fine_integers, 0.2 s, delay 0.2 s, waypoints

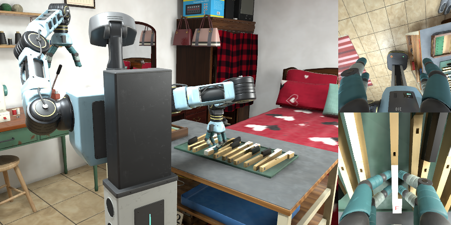R 148 -556 24, 0 0 -100, -97 -25 0, 7, tips 19 -11 130, 19 12 131, -19 12 131, -19 -11 130. L 475 60 429, 0 0 -100, 0 -100 0, 112, tips 19 66 131, 19 -66 131, -19 -66 131, -19 66 131. Base. Camera -874 406 520, 81 -54 -23, -56 -83 0
14818,-55646,2400,24813,-19199,1,687,1858,-1119,13032,1857,1188,13055,-1857,1193,13064,-1857,-1124,13034,47465,5975,42863,-31401,-3,23,11170,1856,6610,13104,1857,-6609,13104,-1857,-6608,13104,-1857,6613,13102,0,0,0

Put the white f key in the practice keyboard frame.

15005,-55594,5107,24810,-19206,-6,0,1858,-1,12544,1857,-648,12177,-1857,-638,12191,-1857,606,12179,47464,6025,42860,-31419,3,3,11170,1856,6610,13104,1857,-6609,13104,-1857,-6608,13104,-1857,6613,13102,5,-21,13
